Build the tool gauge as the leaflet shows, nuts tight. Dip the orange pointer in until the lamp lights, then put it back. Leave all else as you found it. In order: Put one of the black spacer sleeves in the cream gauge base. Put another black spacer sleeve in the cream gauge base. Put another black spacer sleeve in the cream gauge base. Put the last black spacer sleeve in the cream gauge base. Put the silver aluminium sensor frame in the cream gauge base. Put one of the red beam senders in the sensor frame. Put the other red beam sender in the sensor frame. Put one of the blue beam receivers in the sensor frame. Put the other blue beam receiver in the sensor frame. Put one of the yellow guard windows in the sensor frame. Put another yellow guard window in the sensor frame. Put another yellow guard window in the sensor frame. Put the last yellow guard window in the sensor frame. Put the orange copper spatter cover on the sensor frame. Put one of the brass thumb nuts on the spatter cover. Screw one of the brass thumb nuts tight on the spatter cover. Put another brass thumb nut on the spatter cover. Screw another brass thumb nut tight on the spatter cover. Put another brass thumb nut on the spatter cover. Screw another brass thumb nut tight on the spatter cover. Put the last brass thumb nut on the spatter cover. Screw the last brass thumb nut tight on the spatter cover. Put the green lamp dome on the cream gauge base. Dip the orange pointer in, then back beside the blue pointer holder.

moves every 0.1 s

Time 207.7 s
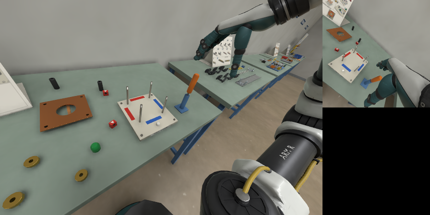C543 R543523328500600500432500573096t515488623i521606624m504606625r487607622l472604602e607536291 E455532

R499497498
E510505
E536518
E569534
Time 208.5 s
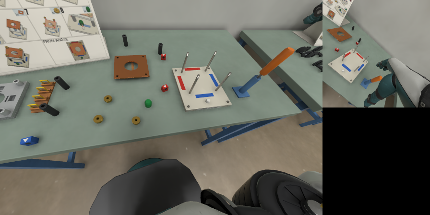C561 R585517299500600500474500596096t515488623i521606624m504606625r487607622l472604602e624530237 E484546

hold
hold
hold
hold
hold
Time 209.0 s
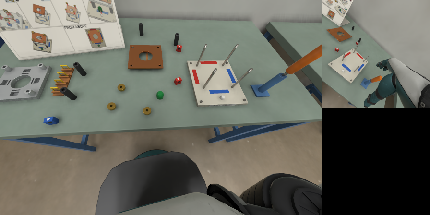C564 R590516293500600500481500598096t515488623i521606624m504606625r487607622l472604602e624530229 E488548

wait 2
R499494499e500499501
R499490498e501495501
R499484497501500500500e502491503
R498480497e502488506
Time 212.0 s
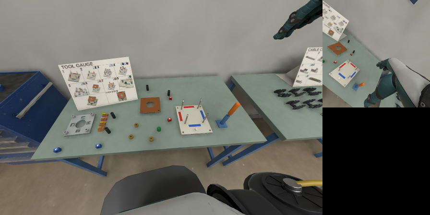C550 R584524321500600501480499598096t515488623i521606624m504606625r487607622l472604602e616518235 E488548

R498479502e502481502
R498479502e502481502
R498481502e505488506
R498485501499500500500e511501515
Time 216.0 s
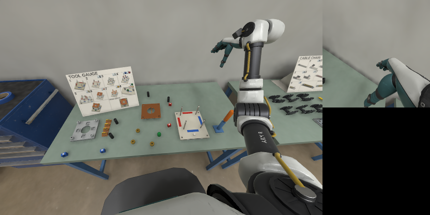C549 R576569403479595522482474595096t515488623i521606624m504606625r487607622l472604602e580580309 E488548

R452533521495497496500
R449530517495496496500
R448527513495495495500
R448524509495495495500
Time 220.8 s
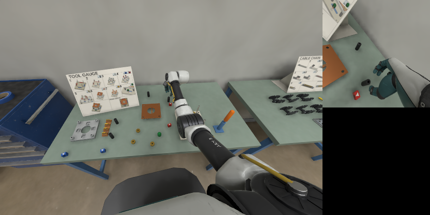C549 R515639409500600499455501590039t515520624i524573625m506574625r490540566l478539560e529598310 E488548

R499505498i500501500
hold
Rr500499500
hold
R499499499500499500500t500504500i500498500m500496500
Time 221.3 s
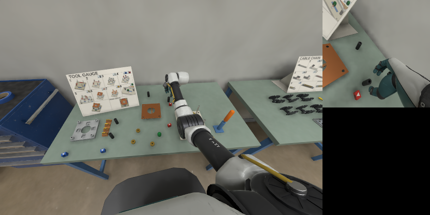C549 R515641409500600499455501590040t515519624i524574625m507574625r490540566l478539560e529599310 E488548

R499505498t500505500i500496500m500495500
R498513498501500500500t500505500
R498519498i500499500
R498520498t501511498i499496500m500495499r500501498l501500498
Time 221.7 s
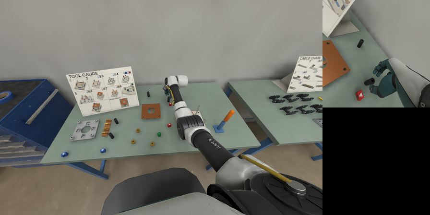C549 R515647409500600500455500589030t515525624i524570625m507569625r490540566l478539560e528600309 E488548

R499515499t500502499i500500501m500499499r500501500l501500500
R499510499t500498500i500499500m500501500r500500501
R500503499r500500501l500500501
hold
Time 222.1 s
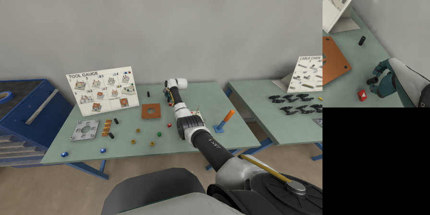C549 R515651409500600500455500589029t515525624i523569625m507569625r490540566l479539560e528600309 E488548

hold
R499498498
hold
Rt500504500i500492500m500491500
R499498499i500490500m500490500
Rt500504500i500496500m500495500
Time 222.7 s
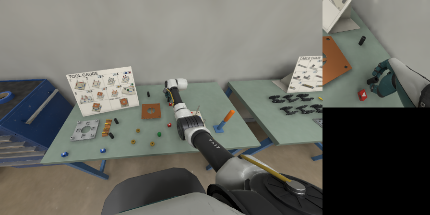C549 R515651409500600500455500589020t515528624i524562625m507562625r490540566l479539560e529600309 E488548

Rt500504500i500497500m500497500
hold
Rt500504500
Rt500501500
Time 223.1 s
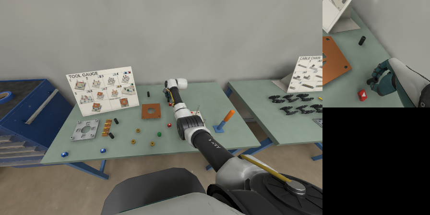C549 R514651409500600500455500589015t516530624i524560625m507560626r490540566l479539560e528600309 E488548

Rt500506498i500498499m499496498r500500498l500500498
R500493499t500505498r500500497
R500482499t500507498i499496499m500495498r500500497l501500497
R502472494t500508498m500494498r500500497
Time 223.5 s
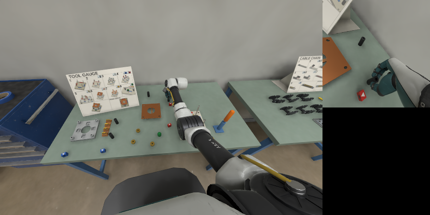C549 R515649409500600500455500589013t516532624i524559625m506560625r490540563l479539558e529600309 E488548

R508469483500501500500t500509498i499496499r500500497l501501497
R514471471500503500500t500510498r500500497
R518472463500504501500t500511497i499495498m500494497r500500497l500500498
R520472459499504501500t500512496m500493497r500500497l500500498
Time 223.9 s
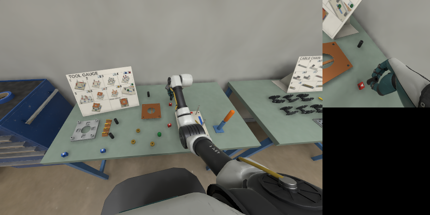C549 R520637400500600501458499591012t516532624i523558625m506559625r490540560l479540554e532609301 E488548

R521471458499504500500t500513496l500500498
R521471458499504500500r499501498l500501498
R521472457499504500500
R521473458499504500500
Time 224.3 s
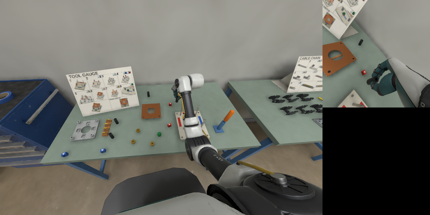C549 R528626383499600501464499593011t516532624i523558625m506559625r490541557l479541552e539618293 E488548

R518477463499503500500r500501499l500501499
R515482469499503500500
R509493480
R503504491r500502499
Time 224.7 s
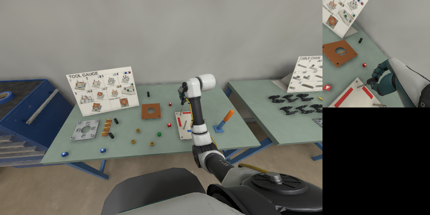C549 R534619372500600501467499595011t516532624i523558625m506559625r490542556l478542551e546621288 E488548

R500506498t500510497
R499502500t499508498i500497499m500494498
hold
hold
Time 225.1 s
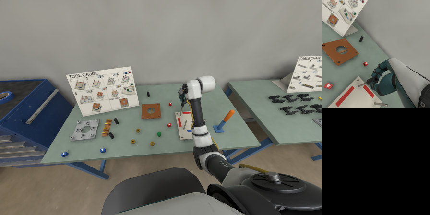C549 R535621371500600500467500595012t515532624i524558625m507559626r490543556l478542551e547622286 E488548

hold
hold
hold
Rt500510497m499494497
hold
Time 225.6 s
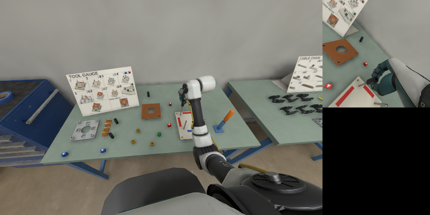C549 R535621371499600500467500595012t515532624i524558625m506559625r490543556l478542551e547622286 E488548

hold
R499502498500500498500t501510497i499496499
R498506496501500496500t501511497m500493497
R497512497
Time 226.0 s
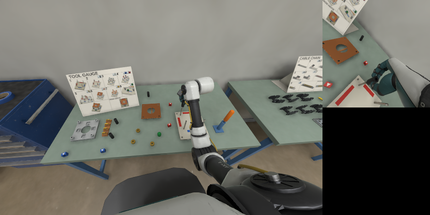C549 R534623370503600501467500595011t516532624i524558625m506559625r490543556l478542551e545623285 E488548

R498517498t500511497
R500528499501500499500
R500538498
R499541498
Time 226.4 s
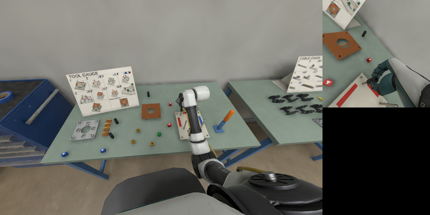C549 R534636370504600501467500595011t515532624i524558625m506559625r490543556l478542551e544626279 E488548

R499537499
R499529499t500512497
R499519498t500512496i499495498
R499508498
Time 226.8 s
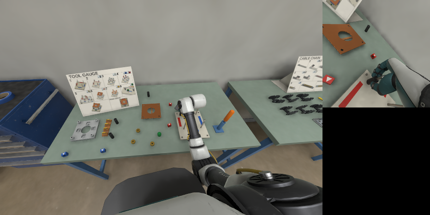C549 R534647370504600502467500595011t515533624i524558625m506559625r490543556l478542551e544628274 E488548

Ri499496499
R499499499
R499499499
Ri499495498m500492496
hold
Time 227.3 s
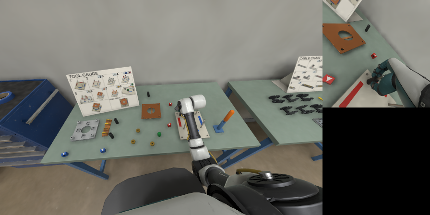C549 R534648370504600502467499595011t515533624i524558625m506559625r490543556l478542551e544629274 E488548

Rt500510497m500493497
R499498499t500504499i500498500m500497499
R499497499t500499500i500501500m500501500
Rt500497500i500503500m500503500
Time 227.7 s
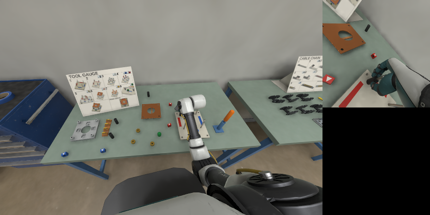C549 R534648370504600502467500595013t515531624i524559625m507560626r490543556l478542551e544629274 E488548

R499496499t500496500i500505500m500504500
R499488499t500487500i501516500m499515499r500498504l500498502
R499478499500500501500t500490500i500514500l501497503
R500468499499500501500i500509500m500508500r500498507l501498505
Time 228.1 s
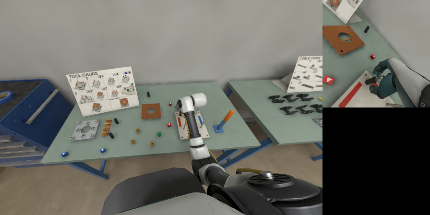C549 R534644370503600502467499595037t515521624i524572625m506573625r490541559l478540553e545628275 E488548

R500461500499500501500i499502500
R500462500499500501500l500499503
R499469499499500502500r500500502l500500502
R499478499r500500502
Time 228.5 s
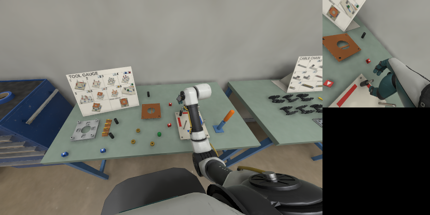C549 R534630370501600500468500595040t515519624i524575625m507575625r490541564l479538557e546625282 E488548

R499486499r500500502l500500501
R499492499l500500502
R499496499
hold
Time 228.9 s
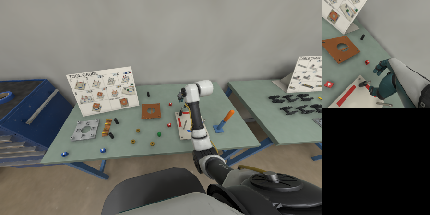C549 R534627370500600500467500595040t515519624i523575625m507575625r490541566l478539560e546624283 E488548

hold
B500500502
B500502510
B500505522
B501508535
